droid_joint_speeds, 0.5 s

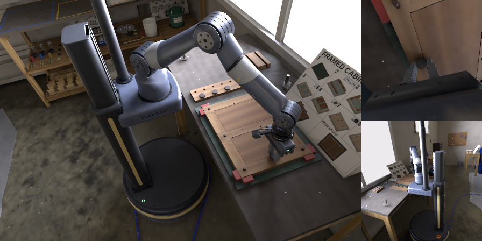R joints 54 64 60 0 56 -53, 400 -467 52, 0 0 -100, 1 100 0, 28. Torso joints 548. Base. Camera -22 -867 846, 14 66 -74, 94 -31 -10

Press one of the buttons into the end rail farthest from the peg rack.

[0.00, 0.02, -0.01, 0.00, -0.02, 0.00, 1.00, 0.000, 0.000, 0.000, 0.000]
